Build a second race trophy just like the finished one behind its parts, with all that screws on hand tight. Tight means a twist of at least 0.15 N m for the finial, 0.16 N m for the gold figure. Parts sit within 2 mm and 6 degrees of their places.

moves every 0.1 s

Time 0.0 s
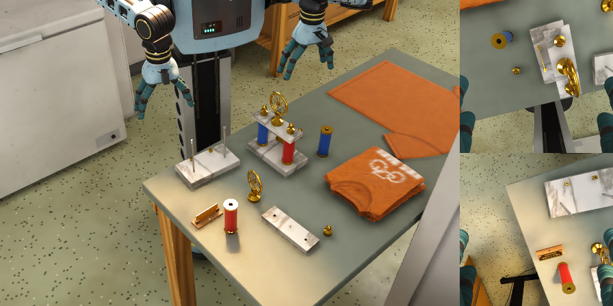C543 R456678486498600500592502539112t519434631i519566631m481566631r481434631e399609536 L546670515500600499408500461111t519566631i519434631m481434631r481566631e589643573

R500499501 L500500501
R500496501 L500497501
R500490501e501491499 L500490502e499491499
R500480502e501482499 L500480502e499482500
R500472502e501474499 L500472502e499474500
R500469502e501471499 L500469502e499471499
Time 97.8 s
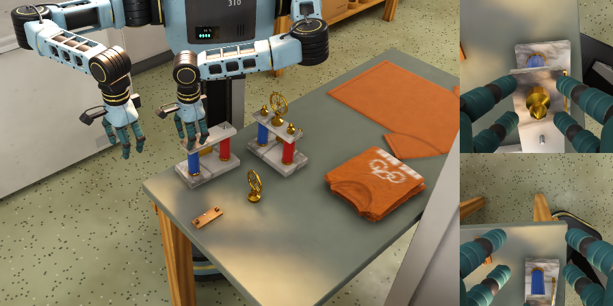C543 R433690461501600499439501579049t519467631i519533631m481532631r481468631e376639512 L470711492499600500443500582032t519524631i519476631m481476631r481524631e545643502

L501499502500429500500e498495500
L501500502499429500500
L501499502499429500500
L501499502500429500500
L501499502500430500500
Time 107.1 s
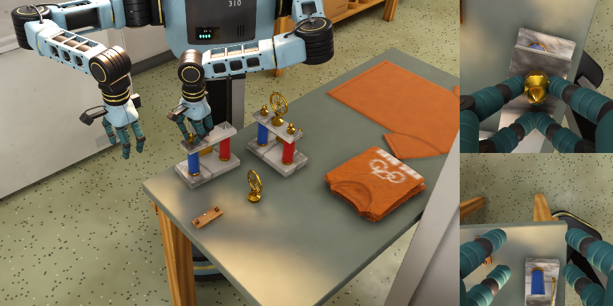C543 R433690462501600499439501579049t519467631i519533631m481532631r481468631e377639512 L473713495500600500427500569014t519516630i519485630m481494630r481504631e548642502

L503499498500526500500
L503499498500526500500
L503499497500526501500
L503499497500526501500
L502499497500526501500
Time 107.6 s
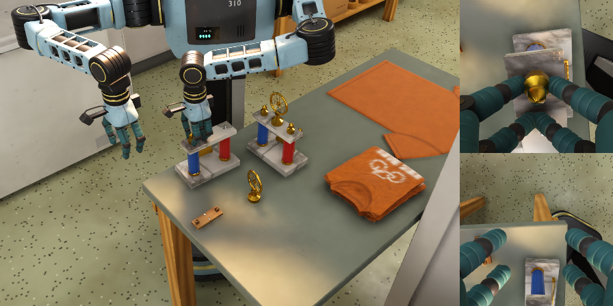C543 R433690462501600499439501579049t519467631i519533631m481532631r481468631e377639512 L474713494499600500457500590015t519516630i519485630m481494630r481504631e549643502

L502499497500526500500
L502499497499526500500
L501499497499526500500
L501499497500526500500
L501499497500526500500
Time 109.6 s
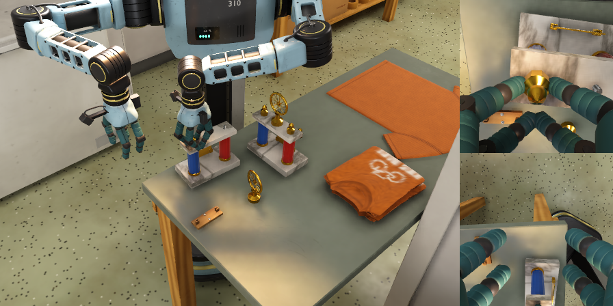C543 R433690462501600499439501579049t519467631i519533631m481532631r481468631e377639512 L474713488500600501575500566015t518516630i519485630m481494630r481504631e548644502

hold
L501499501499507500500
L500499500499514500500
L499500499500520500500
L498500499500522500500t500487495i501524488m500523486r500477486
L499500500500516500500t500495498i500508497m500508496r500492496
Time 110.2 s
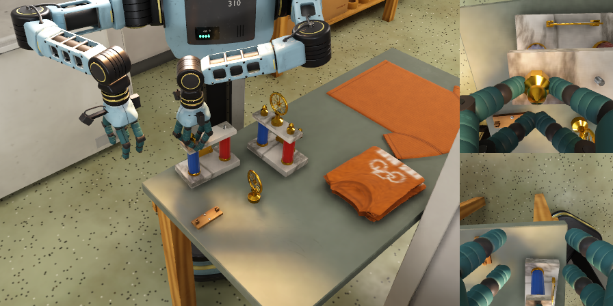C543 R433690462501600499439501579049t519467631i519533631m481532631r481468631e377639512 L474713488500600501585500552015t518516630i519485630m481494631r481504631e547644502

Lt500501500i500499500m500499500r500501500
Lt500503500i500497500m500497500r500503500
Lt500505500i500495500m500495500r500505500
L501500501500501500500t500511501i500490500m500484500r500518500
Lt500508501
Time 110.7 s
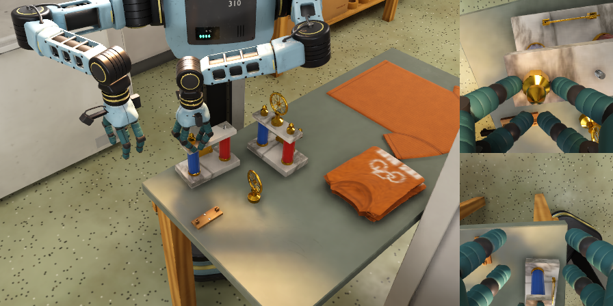C543 R433690461501600499439501579049t519467631i519533631m481532631r481468631e377639512 L474713487500600501589500545024t518520630i519480631m481490631r481509631e547645502

Lt500502501i500497500
hold
hold
L500499502m500499500
L498498505500497500500t501499500
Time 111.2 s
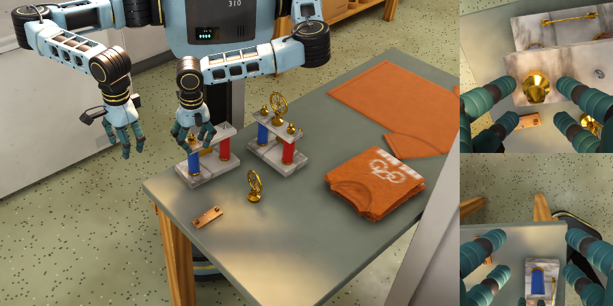C543 R433690462501600499439501579049t519467631i519533631m481532631r481468631e376639512 L473713487500600501589500545033t518524631i519475631m481476631r481524631e547645502

L496497508500493500500
L495497511500487500500
L495497513500479500500t500501500
L497498510500463501500
L499498507499448501500
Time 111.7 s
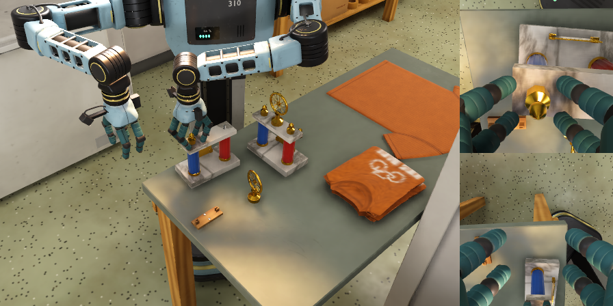C543 R433690462501600499439501579049t519467631i519533631m481532631r481468631e376639512 L471712491500600501573500568033t519525631i519475631m481476631r481524631e545644502

L500499503499436500500e499495500
Re501501499 L501500502500432500500
L501500502500430500500e498496500
Re500504499 L501500502500430500500
L501498501500429500500
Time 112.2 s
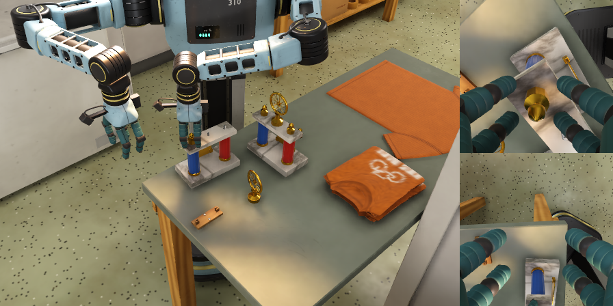C543 R433690461501600499439501579049t519467631i519533631m481532631r481468631e376638512 L471712492500600500488500599033t519525631i519475631m481476631r481524631e545643502

L501500502500429500500
L501500502500429500500
L501499501499429500500
L501499501499429500500
L501499501499429500500
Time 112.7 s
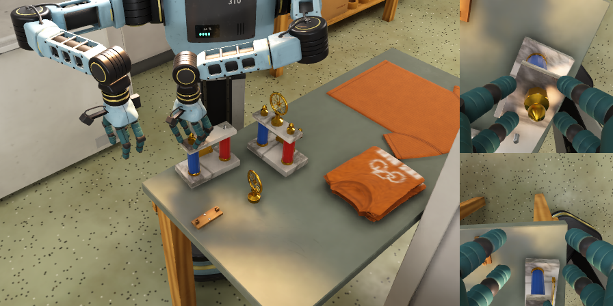C543 R433690461501600499439501579049t519467631i519533631m481532631r481468631e376639512 L470712492500600499410500544033t519525631i519475631m481476631r481524631e545642502

L501500502500430500500
L501500502500430500500
L501499501500430500500
L501499501500429500500
L501499501500429500500e498495501
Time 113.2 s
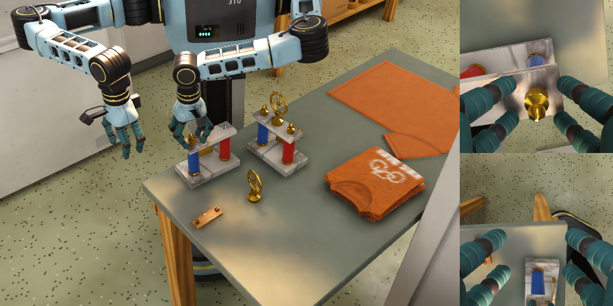C543 R433690461501600499439501579049t519467631i519533631m481532631r481468631e376639512 L470712491500600500413500450033t519525631i519475631m481476631r481524631e545641502

Re501500499 L501500501500429500500
L501500500500429500500e498495501
Re501496499 L501498500500429500500
L501500501500429500500e499500500
L501499501500430500500
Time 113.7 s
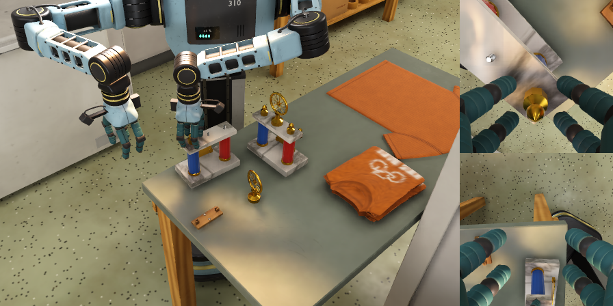C543 R433690461501600499439501579049t519467631i519533631m481532631r481468631e376639512 L470712490500600500494500400033t519525631i519475631m481476631r481524631e545639502

L501500502500430500500
L500499502500430500500
L500499502500429500500
L500499501500431500500
L500500497500443500500
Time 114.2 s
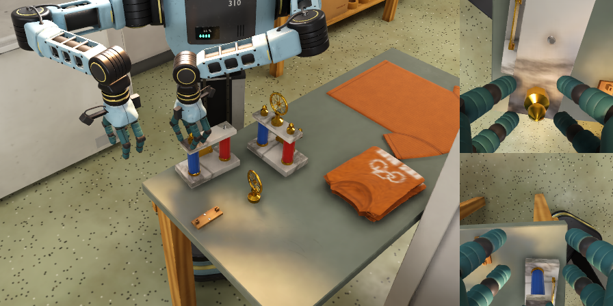C543 R433690462501600499439501579049t519467631i519533631m481532631r481468631e376639512 L471712490500600500579500439033t519525631i519475631m481476631r481524631e544638503

L499501492500458500500t500499500m500501500r500499500
L497502489500473500500t500495499i500505499m500506499r500493499
L497502489500483500500t500498500i500502500m500501500r500499500
hold
Li500499501
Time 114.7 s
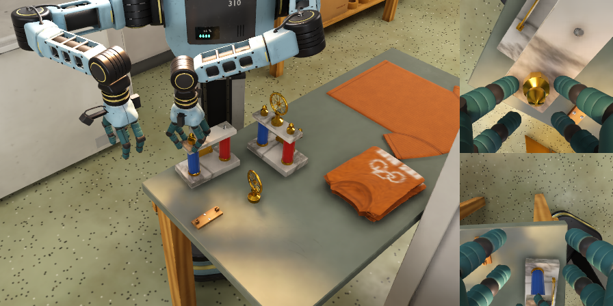C543 R433690461501600499439501579049t519467631i519533631m481532631r481468631e376639512 L470713487501600501595500468029t519522631i519477631m481478631r481522631e542638503

L500500500
hold
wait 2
L502499501500497500500t500497499i500504499m500503499r500496499
L502499501500494500500t500493498i500511497m500510497r500489497
Lt500495500i500505500m500504500r500495500
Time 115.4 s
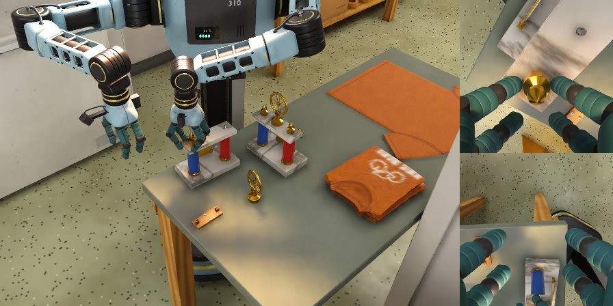C543 R433690461501600499439501579049t519467631i519533631m481532631r481468631e376639512 L470713487500600501596500472020t519518630i519482630m481482630r481517630e542638503

Lt500497501i500503501m500503501r500497501
L501500501t500503501i500497501m500501501r500498501
Lm500503501r500496501
Lt500502500m500504500r500496500
Lm500504500r500495500
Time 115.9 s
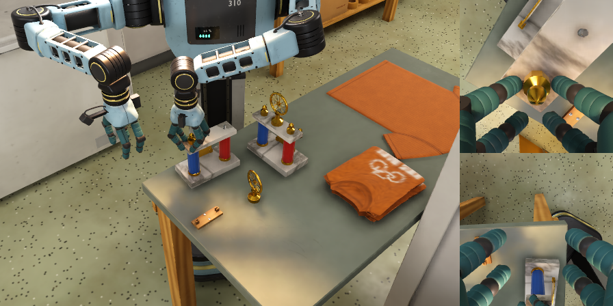C543 R433690461501600499439501579049t519467631i519533631m481532631r481468631e376639512 L470713486500600501596500473024t519520631i519480631m481486631r481513631e542638503

Lm500505500r500495500
Lm500504500r500495500
Lm500504500r500495500
Lm500504500r500495500
L501499501500503500500m500504500r500496500
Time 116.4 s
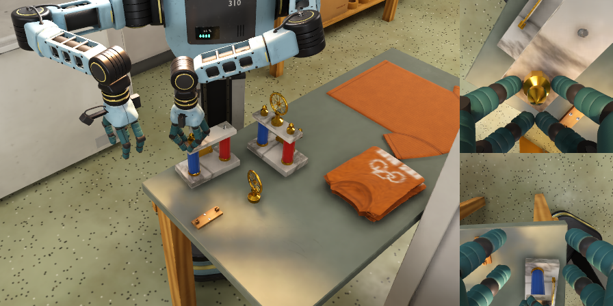C543 R433690462501600499439501579049t519467631i519533631m481532631r481468631e376639512 L470713486500600501596500473024t519520631i519480631m481491631r481506631e542638503

L500499502500510500500m500504500
L499500502500517500500t500496499i500506499m500505498r500494498
L498500503500522500500t500487495i500518493m500517491r500482490
L497500503500524500500t500495500i500504500m500504500r500498500
L497499503500525500500t500499500i500503499m500505498r500495498
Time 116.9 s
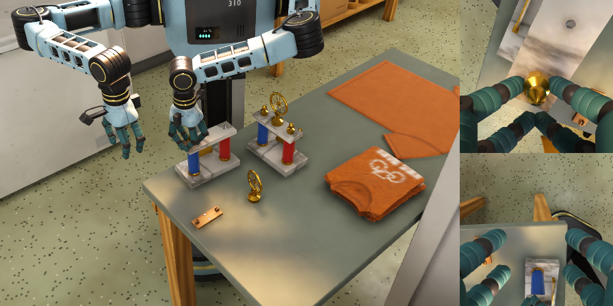C543 R433690461501600499439501579049t519467631i519533631m481532631r481468631e376639512 L469713487501600501587500450018t519517631i519483631m481493631r481505632e541639503

L497499503500526501500t500492497i500515494m500516492r500483491
L497499503500526501500t500483492i500527487m500527483r500472482
L497499503500527501500t500481491i500530484m500530480r500469479
L498499504500526500500r500470479
L498499504500526500500
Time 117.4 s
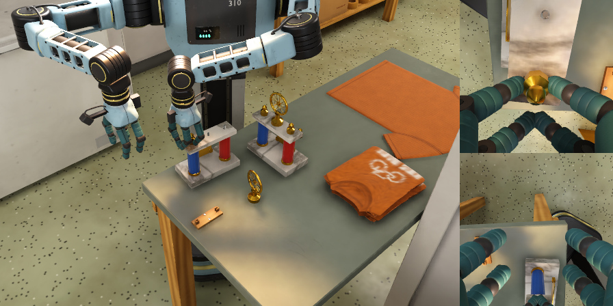C543 R433690462501600499439501579049t519467631i519533631m481532631r481468631e376639512 L468713487500600501563500423015t519515630i519484630m481494631r481504631e540640503

L498499504499526500500
L499499504500526500500
L499499504500526500500
L500499504500526500500
L500499504500526500500
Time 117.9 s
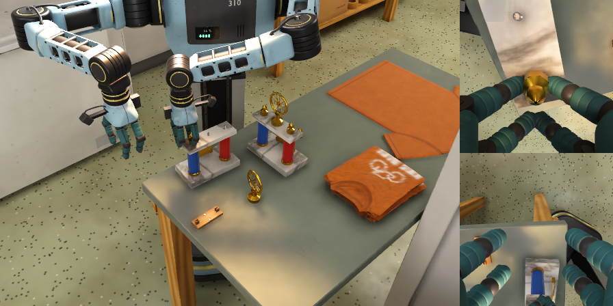C543 R433690462501600499439501579049t519467631i519533631m481532631r481468631e377639512 L466713489501600501531500405015t519515630i519484630m481494631r481504631e540640503

L501499504499526500500
L501499504499526500500
L501499505500527500500
L501499504500527500500
L501499504500526500500
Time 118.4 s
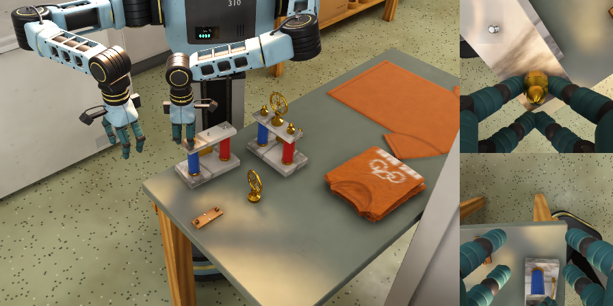C543 R433690462501600499439501579049t519467631i519533631m481532631r481468631e377639512 L466713490501600500495500400015t519515629i519484630m481494631r481504631e540641503

L502499504500526500500
L502499504500526500500
L502499504500526500500
L503499504499526500500
L503499504499526500500
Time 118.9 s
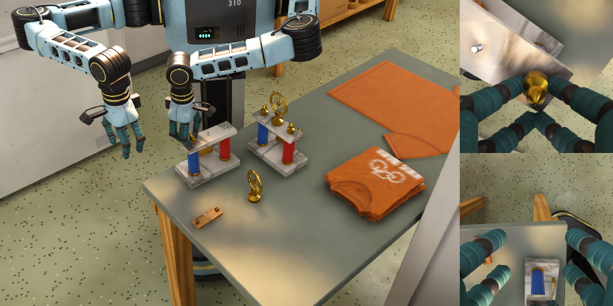C543 R433690462501600499439501579049t519467631i519533631m481532631r481468631e377639512 L466713492500600500460500408015t519515629i519484630m481494631r481504631e541641503

L503499504499527500500
L503499503500527500500
L504499503500527500500
L504499503500526500500
L504499503500526500500i501530484
